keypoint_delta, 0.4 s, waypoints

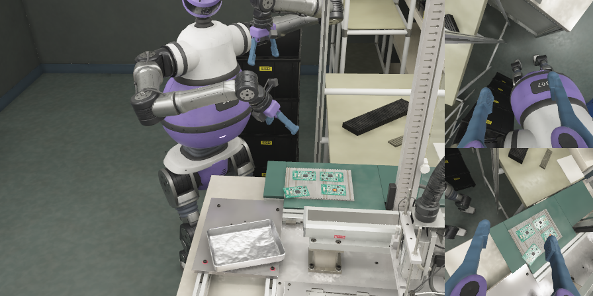R 142 781 1325, 52 81 28, 60 -12 -79, 100. L 109 686 1654, 0 100 0, -81 0 -59, 100. Camera 967, -3 54 84, 100 6 0

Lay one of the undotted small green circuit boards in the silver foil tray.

R502590421566488481466512435 L500500500500500500500500500
